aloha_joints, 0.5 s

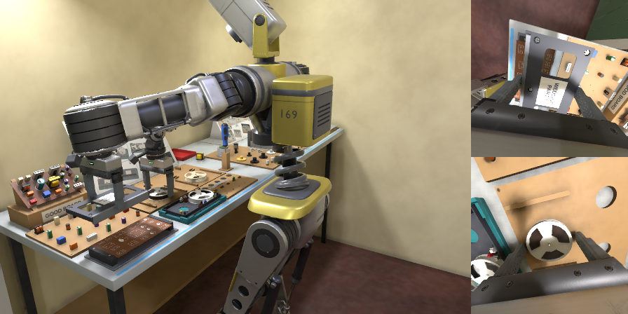R joints 82 -2 -111 71 -91 68 -15, 430 62 833, 0 0 -100, 100 0 0, 98. L joints 60 85 -71 124 82 -83 -51, 326 353 931, 0 0 -100, 100 0 0, 101. Torso joints 442. Base. Camera -421 881 1304, 52 -80 -30, -84 -54 -2
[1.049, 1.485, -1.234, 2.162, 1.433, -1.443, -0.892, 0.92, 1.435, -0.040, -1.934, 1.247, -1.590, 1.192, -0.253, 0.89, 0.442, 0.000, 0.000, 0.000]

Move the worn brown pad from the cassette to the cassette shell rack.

[1.049, 1.485, -1.234, 2.163, 1.433, -1.443, -0.892, 0.86, 1.509, -0.009, -1.899, 1.368, -1.568, 1.239, -0.182, 0.69, 0.442, 0.000, 0.000, 0.000]
